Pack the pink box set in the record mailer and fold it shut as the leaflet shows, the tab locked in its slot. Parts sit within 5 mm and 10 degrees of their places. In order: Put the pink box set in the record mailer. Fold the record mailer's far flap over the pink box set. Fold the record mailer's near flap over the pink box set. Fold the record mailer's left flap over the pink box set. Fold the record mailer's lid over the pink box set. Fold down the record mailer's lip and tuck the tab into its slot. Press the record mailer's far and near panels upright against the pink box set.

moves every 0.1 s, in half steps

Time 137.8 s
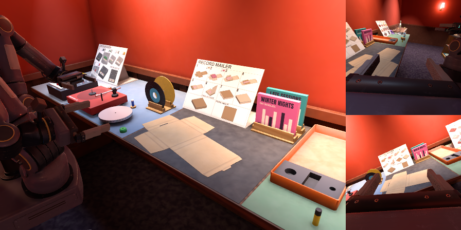C526 R441575413574507566562530427110e352524417 L391587525581507441441499419110e317521521

R500500498 L500500498
B500498501
B501493503
R501500498 L501498498 B503487505
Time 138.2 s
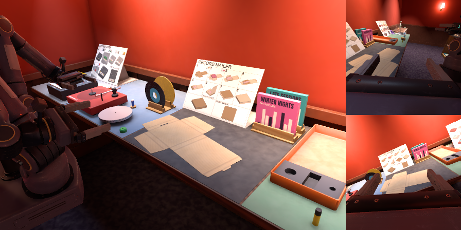C526 R441575413574507567562530428110e353524417 L392587525581507442442499419110e317521520

B504480508
B505472511
B506465514
B508460517
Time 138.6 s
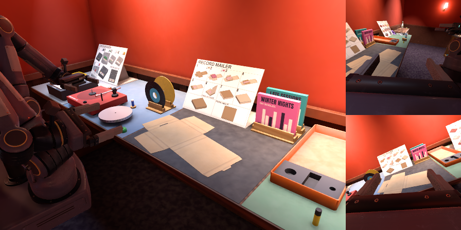C526 R452575407572507569565530430110e362524409 L398587517583507444444499417110e323521511

B510454519
B511448521
B511443523
B512440525
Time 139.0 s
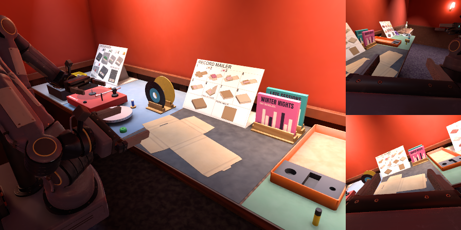C526 R470575399567507573569530434110e379524396 L410587506586507450450499414110e334521496

B513434527
B514432528
B515429529
B515427530
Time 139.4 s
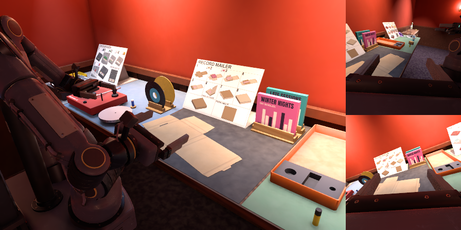C526 R495575390561507579574530440110e404524381 L426587492590507457457499410110e351521476

B515424531
B516424531
B516425530
B516425531
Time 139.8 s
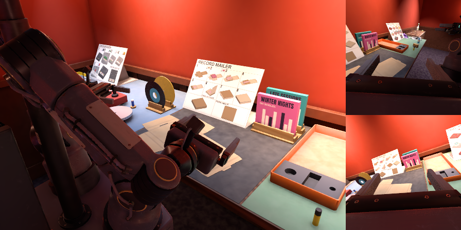C526 R523575383554507584579530446110e433524365 L446587478593507465465499406110e372521456

B515426531
B515429529
B514431528
B514434527
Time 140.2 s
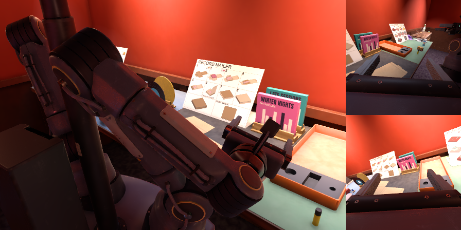C526 R550575378547507588583530453110e462524353 L465587466596507473473499404110e394521438

B513437526
B512441524
B510447522
L498500500 B509452519
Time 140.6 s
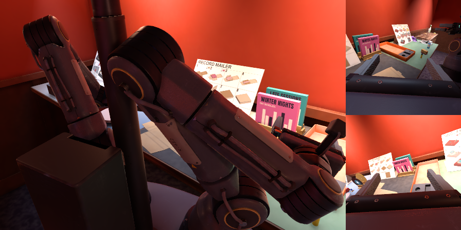C526 R572576376541507591586530459110e487524344 L481587458598507480480499402110e413521424

B508458517
B507463515
B506469513
B505476509
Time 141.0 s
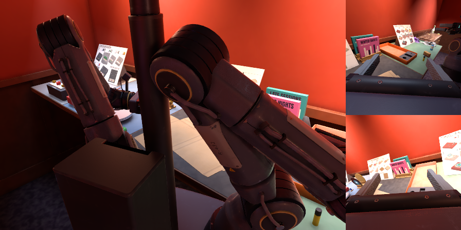C526 R585576375537507593588530463110e503524340 L491587453598507483483499401110e425521417

B503483507
B502490504
hold
hold
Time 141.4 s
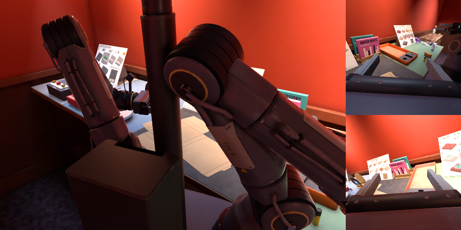C526 R589576375536507593588530464110e508524338 L494587452599507484484499401110e429521414

hold
hold
hold
R506506515500494498500
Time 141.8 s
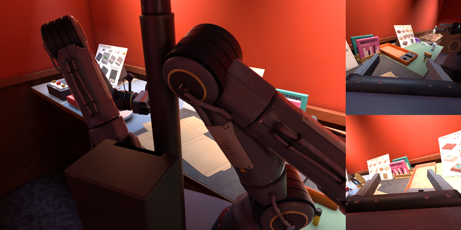C526 R589575375536507593588530464110e508524339 L494587453599507484484499401110e429521414

R511512537497488497492
R522520565497480495500
R529526586496474493486
R529532598496470491500
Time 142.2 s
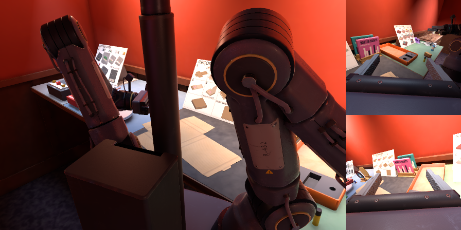C526 R593580390521508597594525477098e523519330 L494587452599507484484499401110e429521414

R530532600493468489485
R530532600493468489500
R528532602496468491495
R528532602496468491500
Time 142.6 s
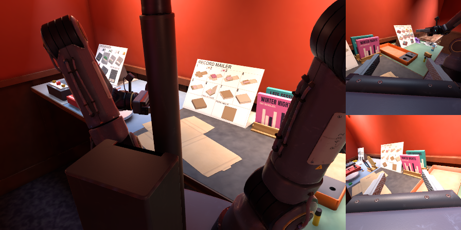C526 R599587411499512599598518499085e556516329 L494587453599507484484499401110e429521414

R530532600495468489494
R530532600495468489500
R530532602493468489494
R530532600493470489500
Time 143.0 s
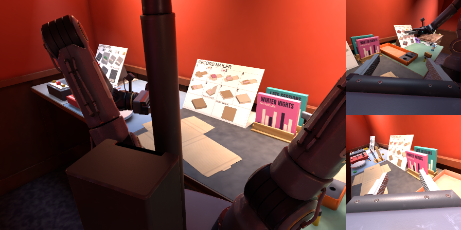C526 R605593432477517596597511522073e581521341 L494587453599507484485499401110e429521414

R529532596495470489494
R531532595496470491500
R531532597494468491495
R531532597493468489500
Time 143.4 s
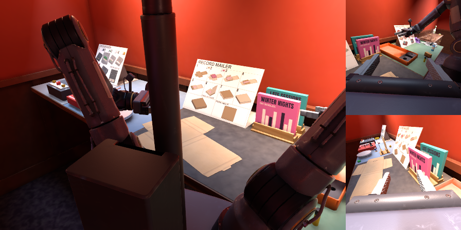C526 R612600451457523588590506543062e598531356 L494587453599507485485499401110e429521414

R531532595495468489495
R530534594495470489500
R531536589494472491500
R532542581496476491500
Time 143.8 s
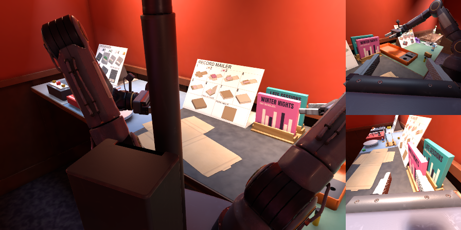C526 R618608471441529575579502561057e608546375 L494587453599507485485499401110e429521414

R532548573496480493500
R530552565497482495500
R527552555497486495503
R521538538499490496500
